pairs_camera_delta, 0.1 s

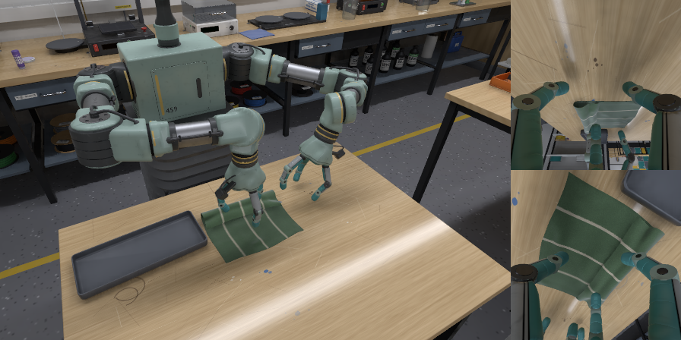R -23 96 822, 0 79 62, -45 -55 70, 86, tips 0 -53 147, 43 25 147, -44 25 147. L 121 44 900, -38 83 40, 79 52 -33, 89, tips 0 53 147, 45 -26 147, -46 -26 147. Base. Camera 628, 0 -79 -61

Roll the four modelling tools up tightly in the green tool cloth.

R: position x=-6 y=-9 z=+9 rotation rx=-0.5 ry=+0.3 rz=-0.3 grip=-13 thumb thumb_x=+0 thumb_y=+3 thumb_z=+0 index index_x=-12 index_y=-7 index_z=-1 middle middle_x=+11 middle_y=-7 middle_z=-1 | L: position x=+0 y=+0 z=+0 grip=+1 thumb thumb_x=+0 thumb_y=+0 thumb_z=+0 index index_x=+0 index_y=+0 index_z=+0 middle middle_x=+0 middle_y=+0 middle_z=+0 | base forward=+0 left=+0 turn_left=+0.0
